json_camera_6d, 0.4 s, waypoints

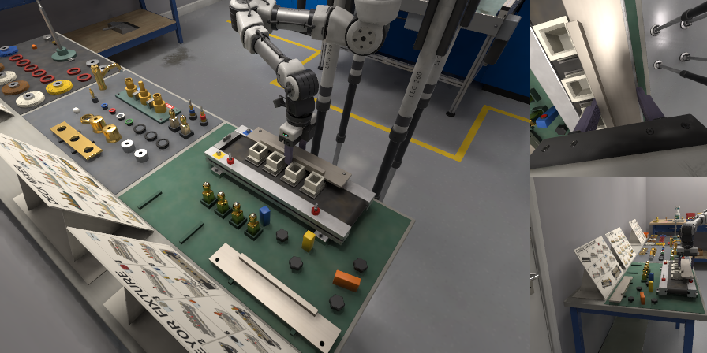R 89 -67 916, 0 69 73, 63 -57 53, 59. Base. Camera 715, 0 -69 -73
{"arm": {"position": [0.089, -0.067, 0.916], "rotation": [-0.776, -0.458, 0.433, 0.631, -0.566, 0.531], "gripper": 0.059}, "base": [0.000, 0.000, 0.000]}

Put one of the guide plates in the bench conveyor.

{"arm": {"position": [0.089, -0.065, 0.918], "rotation": [-0.776, -0.458, 0.434, 0.631, -0.565, 0.532], "gripper": 0.049}, "base": [0.000, 0.000, 0.000]}
